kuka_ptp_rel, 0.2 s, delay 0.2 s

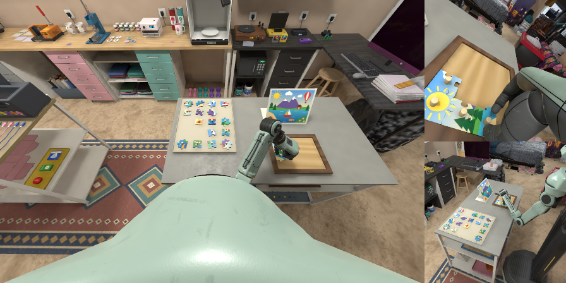R joints 32 18 104 -39 -103 56, 469 -397 53, 0 -5 -100, -24 -97 5, 11, tips 20 35 148, 21 78 150, 8 52 89, -14 48 80. Torso joints 587. Base. Head 0 57. Camera 99 -18 755, 54 1 -84, 0 -100 -1

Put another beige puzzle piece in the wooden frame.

PTP_REL {A1 -2.46, A2 -1.35, A3 3.91, A4 0.37, A5 -1.83, A6 -2.30}
GRIP(11.5)
